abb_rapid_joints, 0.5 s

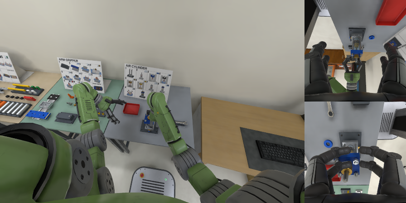R joints -34 -2 41 74 121 146 -25, 436 41 151, 0 1 -100, -100 0 0, 15, tips 18 -16 131, 18 15 131, -18 16 130, -18 -16 130. L joints 34 -11 72 37 143 165 -96, 449 281 202, 0 -65 -76, 100 0 0, 126, tips 18 74 147, 18 -74 147, -18 -74 147, -18 74 147. Torso joints 830. Base. Camera 106 12 847, 58 8 -81, 14 -99 0
T_ROB_R: MoveAbsJ [-33.7,-1.8,40.7,73.6,121.5,146.2,-25.0], vmax, fine, tool0;
T_ROB_R: g_MoveTo 14.8;
T_ROB_R: Set_thumb [18.4,-15.7,130.6];
T_ROB_R: Set_index [18.4,15.1,130.5];
T_ROB_R: Set_middle [-18.4,16.3,130.4];
T_ROB_R: Set_ring [-18.4,-15.6,130.4];
T_ROB_L: MoveAbsJ [33.6,-10.5,72.2,37.3,142.6,164.6,-96.1], vmax, fine, tool0;
T_ROB_L: g_MoveTo 126.1;
T_ROB_L: Set_thumb [18.4,74.0,146.6];
T_ROB_L: Set_index [18.4,-74.1,146.5];
T_ROB_L: Set_middle [-18.4,-74.1,146.5];
T_ROB_L: Set_ring [-18.4,74.1,146.5];
Set_torso [830.2];
Set_base [0.0,0.0,0.0];

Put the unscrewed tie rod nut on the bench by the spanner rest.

T_ROB_R: MoveAbsJ [-34.5,-0.9,37.3,77.0,118.9,149.3,-4.7], vmax, fine, tool0;
T_ROB_R: g_MoveTo 14.9;
T_ROB_R: Set_thumb [18.4,-15.6,130.6];
T_ROB_R: Set_index [18.4,15.3,130.5];
T_ROB_R: Set_middle [-18.4,16.1,130.5];
T_ROB_R: Set_ring [-18.4,-15.9,130.5];
Set_base [-0.1,0.1,0.0];
